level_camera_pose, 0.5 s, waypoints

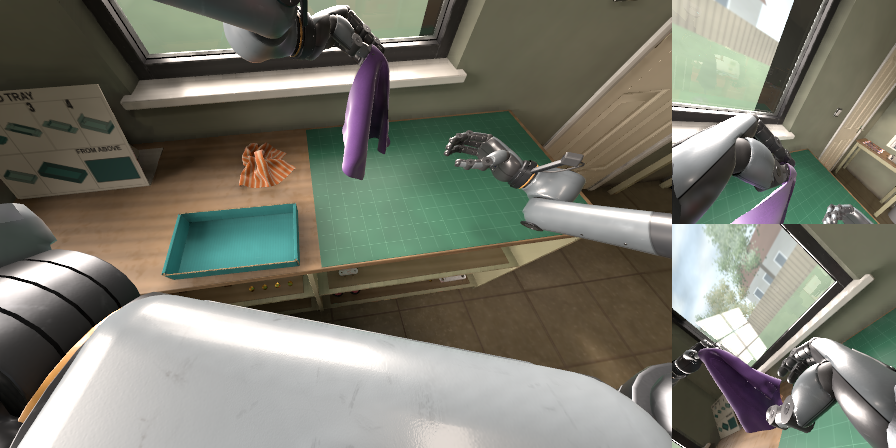R 287 374 410, -100 3 -4, -4 -4 100, 44, tips 17 16 124, 26 76 125, 6 77 124, -15 77 121. L 74 205 492, 88 47 -7, -12 8 -99, 0, tips 15 -38 124, 24 -50 125, 6 -50 124, -13 -47 121. Base. Head 10 60. Camera 1414, 0 87 50, 100 0 0
R572594353400503496496496600044t500500500i500500500m500500500r500500500 L519551373588547493488508401000t500500500i500500500m500500500r500500500 B500500500 E500500

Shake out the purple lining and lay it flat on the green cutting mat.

Rr500499500 Lt503482494i499510496m500503498 E499500
